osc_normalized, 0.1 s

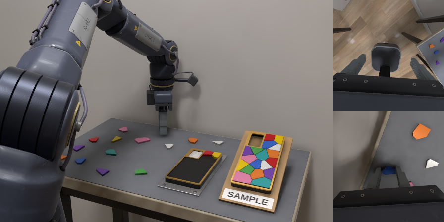R 496 -565 15, 0 0 -100, -96 29 0, 36. L 446 -7 251, 0 0 -100, 0 -100 0, 110. Base. Camera -485 -191 437, 88 -35 -33, -37 -93 0

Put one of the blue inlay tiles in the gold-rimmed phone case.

[-0.021, -0.003, 0.036, 0.001, 0.001, 0.042, 0.46, 0.000, 0.000, 0.000, 0.000, 0.000, 0.000, -1.00, 0.000, 0.000, 0.000]
